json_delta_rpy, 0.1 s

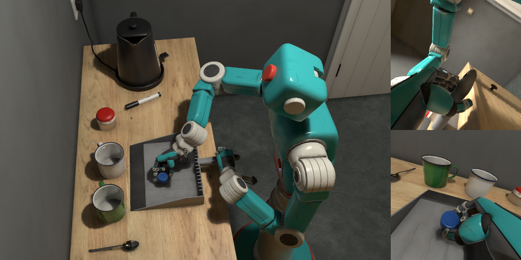R 427 -14 838, 18 57 -80, 96 -30 0, 17, tips 10 11 82, 10 49 83, 4 29 45, -6 27 40, -14 26 36. L 229 -51 851, 1 -63 -78, 1 78 -63, 20, tips 10 -9 82, 14 -39 82, 2 -39 83, -8 -45 80, -19 -39 72. Camera 415 691 1916, -8 -63 -78, -99 12 0

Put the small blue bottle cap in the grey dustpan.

{"right": {"position": {"x": 0.2, "y": 0.2, "z": -4.4}, "grip": 0.04}, "left": {"grip": 0.09}}
